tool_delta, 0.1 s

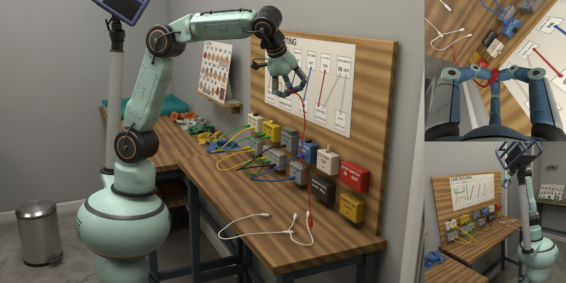R 246 277 1406, 36 87 33, 75 -48 45, 11, tips 0 -16 132, 11 6 131, -11 7 131. Base. Camera 714, -1 29 96, 100 2 0

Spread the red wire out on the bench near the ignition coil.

R531506505502498509489t500509494i499495498m504492495
